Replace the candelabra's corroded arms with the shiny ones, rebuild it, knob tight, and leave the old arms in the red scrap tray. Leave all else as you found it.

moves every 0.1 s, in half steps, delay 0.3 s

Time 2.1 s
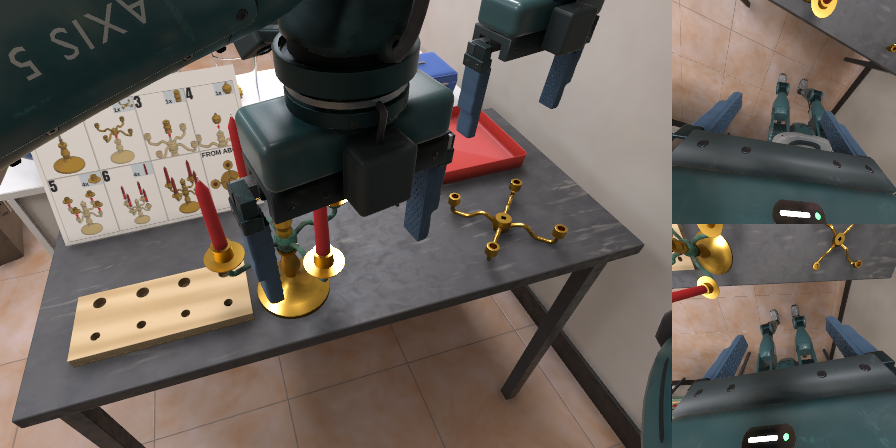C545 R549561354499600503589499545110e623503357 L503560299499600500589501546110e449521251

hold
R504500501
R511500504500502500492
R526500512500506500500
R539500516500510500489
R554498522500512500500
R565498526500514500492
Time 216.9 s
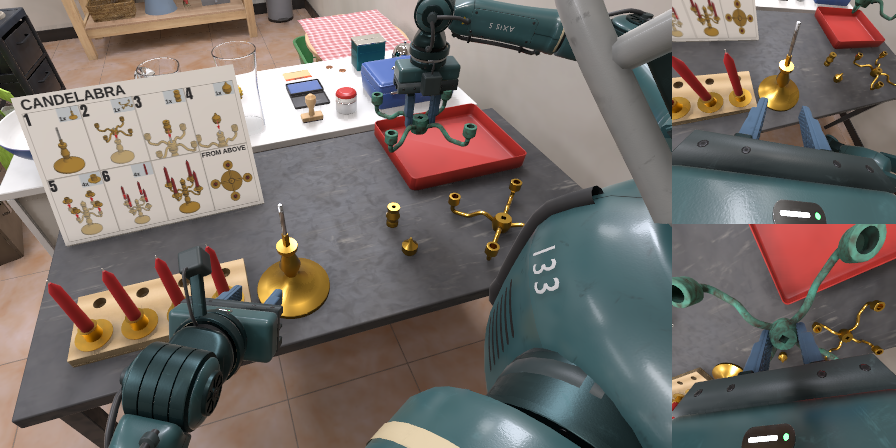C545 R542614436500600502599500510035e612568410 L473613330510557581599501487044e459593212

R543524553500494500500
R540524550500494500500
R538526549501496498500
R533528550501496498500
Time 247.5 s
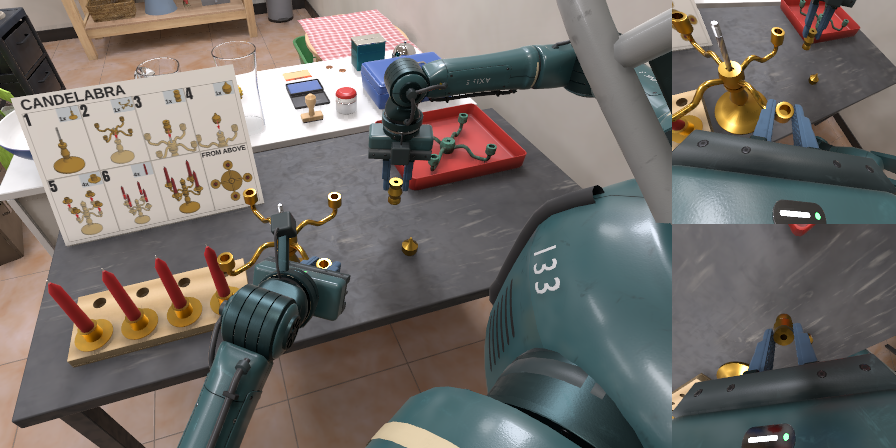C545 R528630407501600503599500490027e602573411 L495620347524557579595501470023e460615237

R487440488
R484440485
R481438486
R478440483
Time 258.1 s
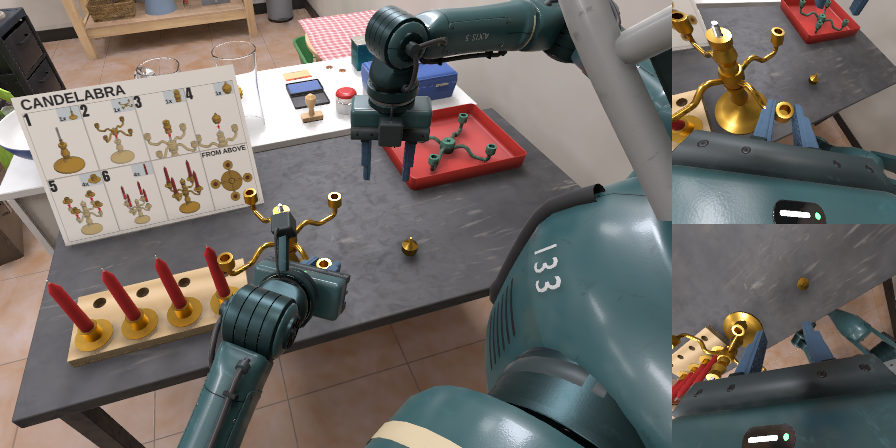C545 R520604382501600503600499490051e590559410 L495620347524557579595501470023e460614237

R527562508
R520564507
R515560506
R510554503
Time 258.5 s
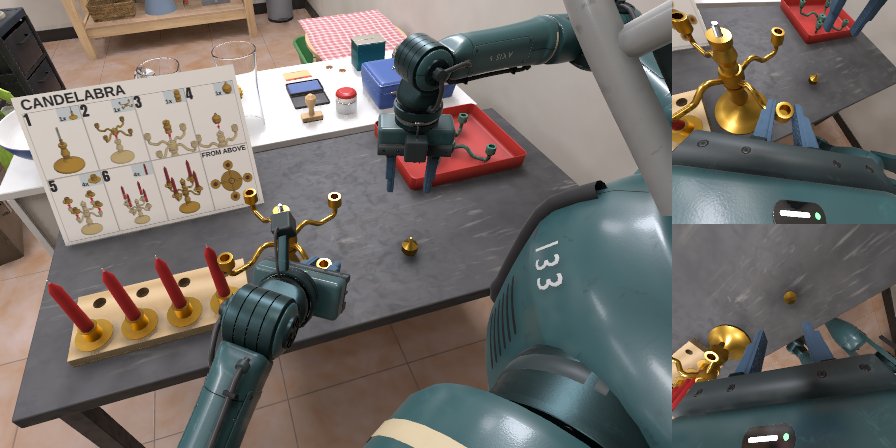C545 R531616386501600503600499491051e600563411 L495619347524557579595501470023e460614237

R507548500
R503544500
R502542501
R499540502
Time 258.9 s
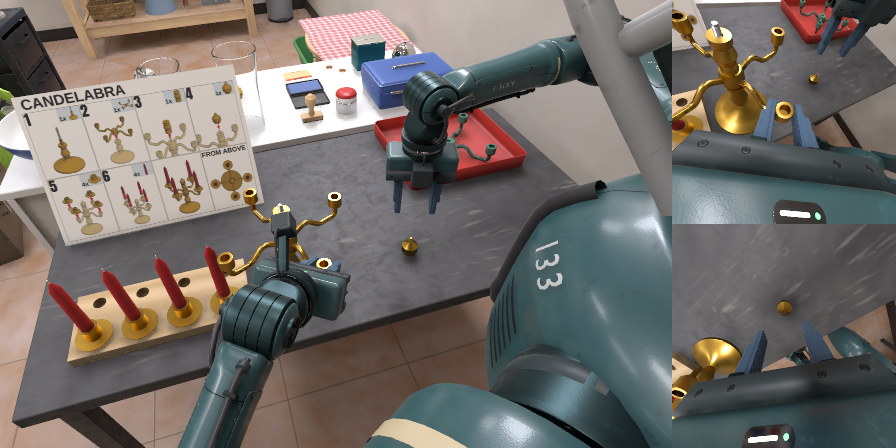C545 R534628387501600503600499490051e604570411 L495620347524557579596501470023e460614237

R498540499
R500540500
R502542501e496510499
R500542500
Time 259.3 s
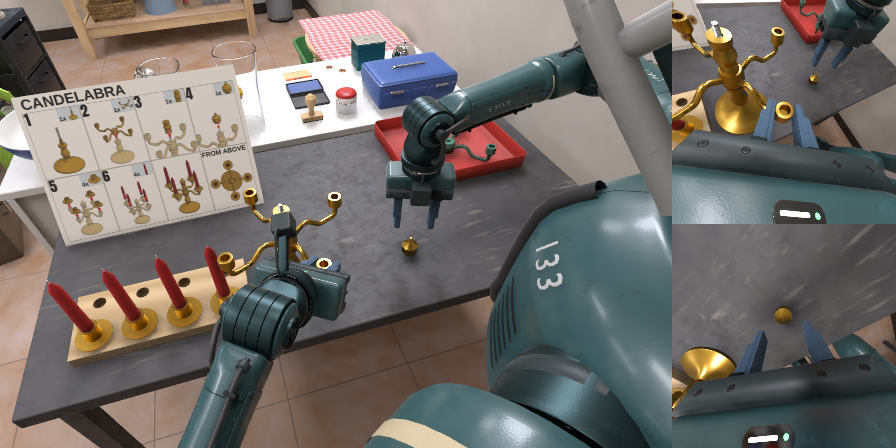C545 R535638387502600503600499490051e604574411 L495620347524557579595501470023e460614237

R500540500
R500536500
R499532502
R498524499
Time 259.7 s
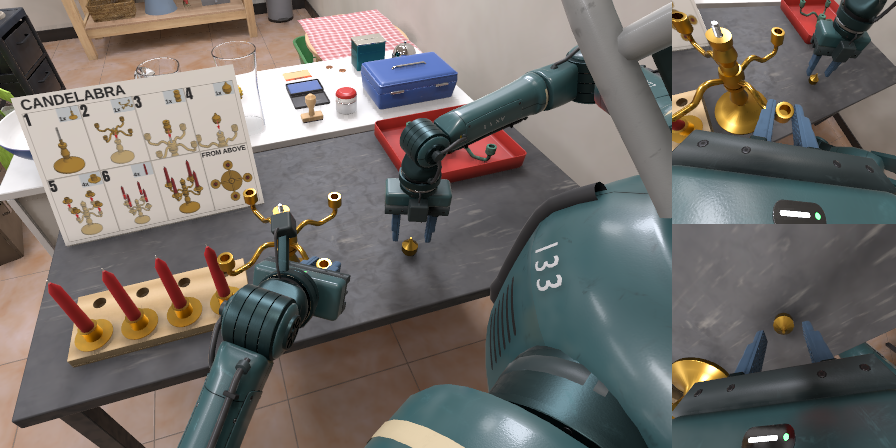C545 R535648387501600503600499490051e603577410 L495620347524557579595501470023e460614237

R500514500
hold
hold
hold
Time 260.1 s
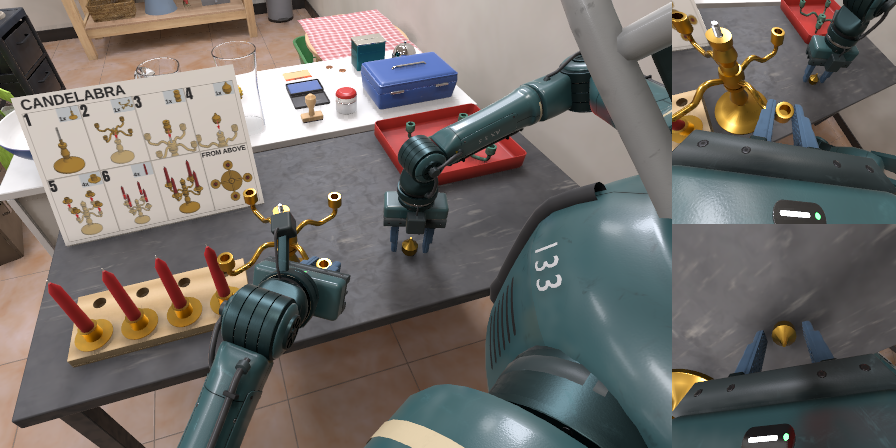C545 R535655387501600503600499491051e602580410 L495620347524557579595501470023e460614237

R500500500500500500494
R502500501500500500460
R502500501500500500460
R500500500500500500464
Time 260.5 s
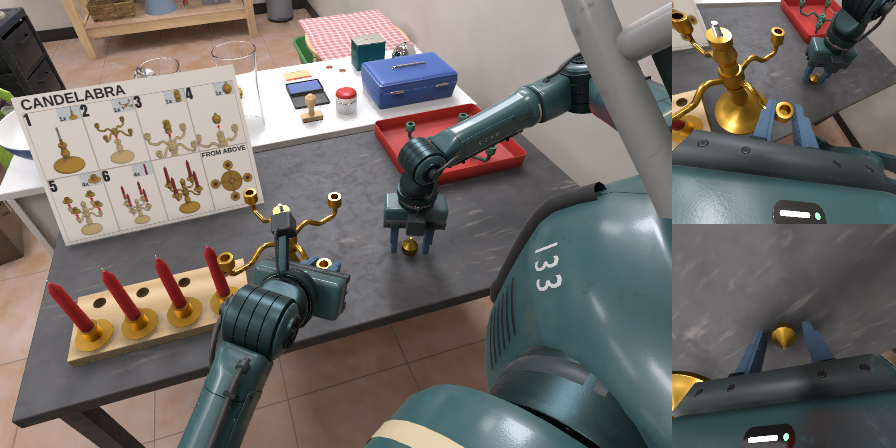C545 R535656387501600503600499490049e602580410 L495620347524557579595501470023e460614237

hold
hold
hold
R501494498
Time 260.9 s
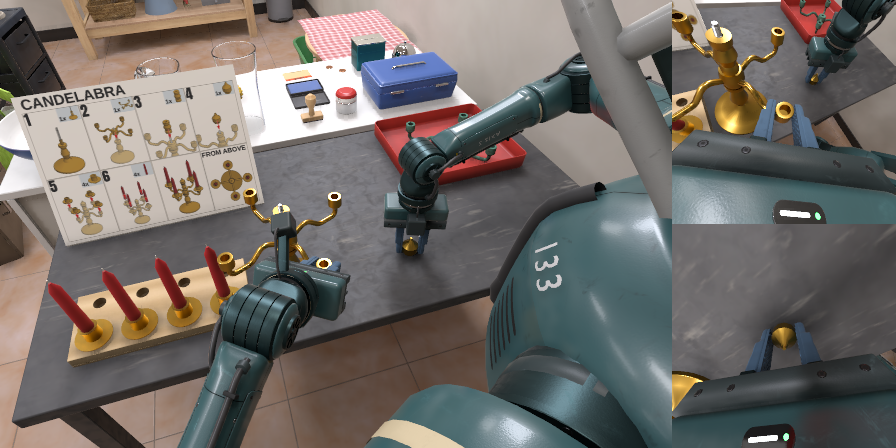C545 R535656387501600503600499490032e602580410 L495620347524557579595501470023e460614237

R501486498
R500472500
R498460499
R497448500
R499442502
R502440501
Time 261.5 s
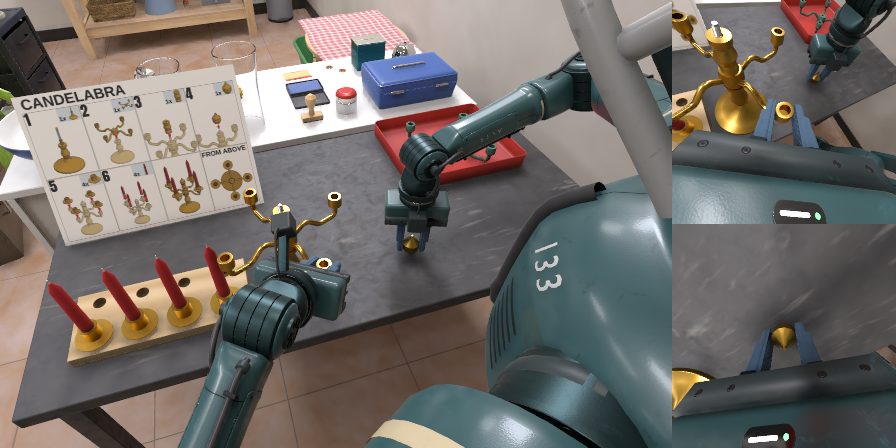C545 R535653387501600503600499490031e603579410 L495620347524557579595501470023e460614237

R502440501
R499442502
R496442499
R492442497
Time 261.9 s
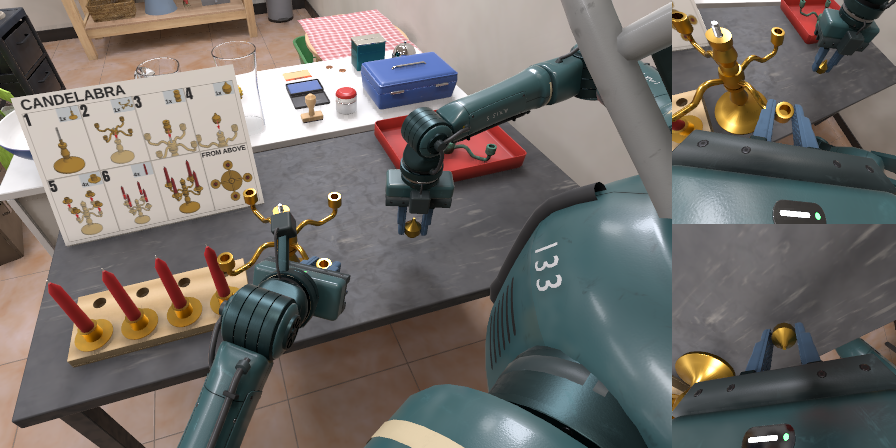C545 R535640387501600503600499490031e604574411 L495620347524557579595501470023e460614237

R489442494e489470502 Le499500502
R484440495
R479440494
R473440492500502500500
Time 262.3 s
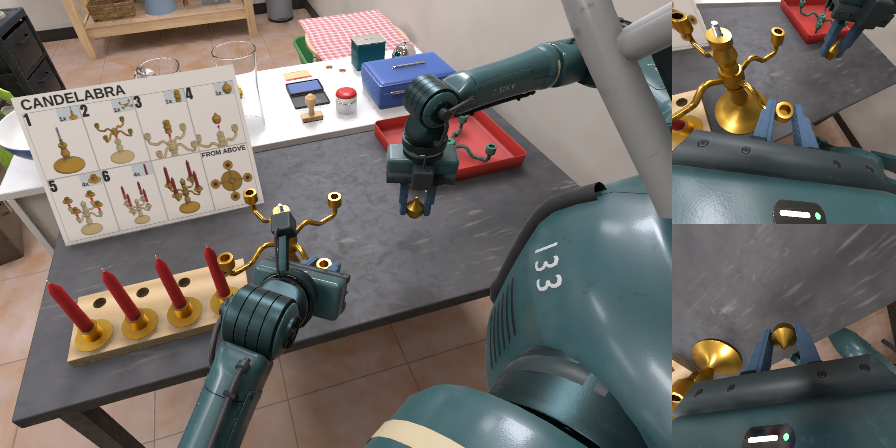C545 R534629387501600503600499490031e604569411 L495619347524557579596501470023e460614237

R470440490
R467442487
R465446486
R459450484
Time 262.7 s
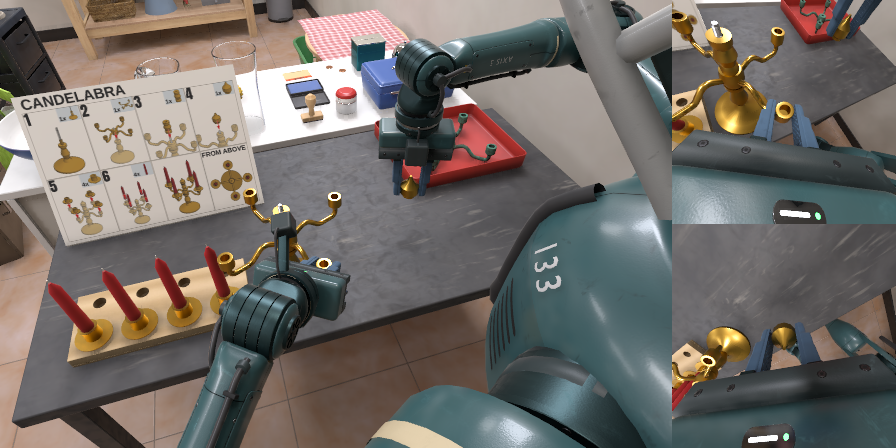C545 R530614386501600503599499490031e599563411 L495619347524557579596501470023e460614237

R453456482
R449466481
R447476480
R447484480e449482481
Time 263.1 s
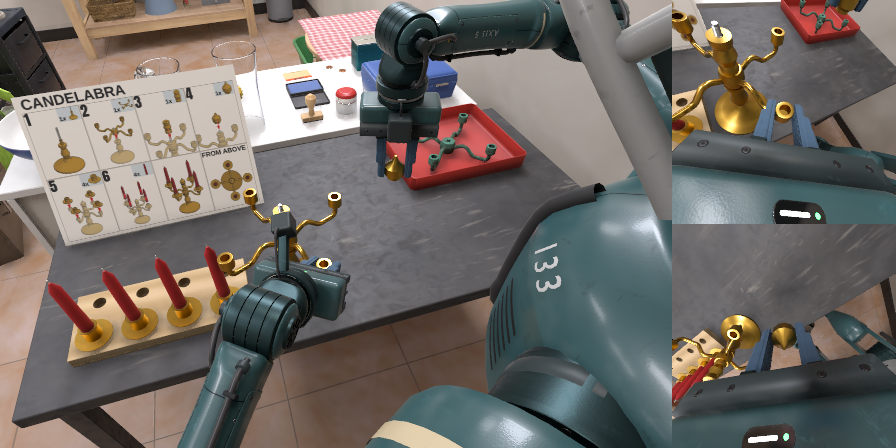C545 R522602382501600503599499490031e590558409 L495619347524557579596501470023e460614237

R447488480
R446494479
R444498478
R446500479
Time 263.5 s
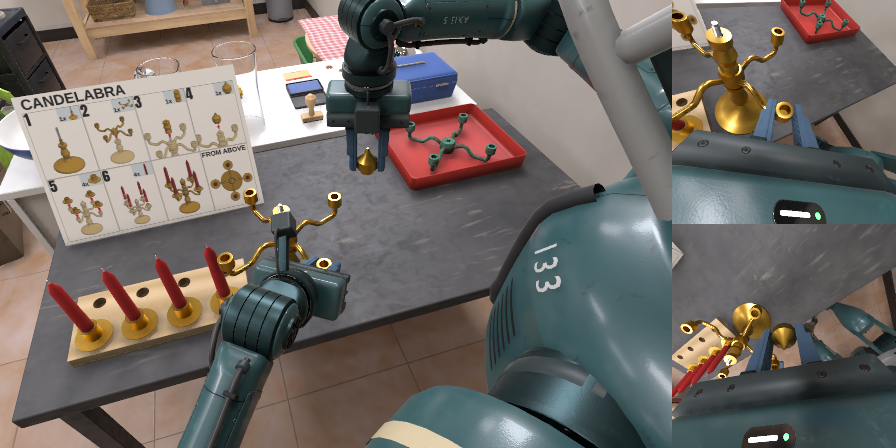C545 R510597378502600503599499490031e578553406 L495620347524557579596501470023e460614237

R444498481
R444498481
R446500479
R446500479
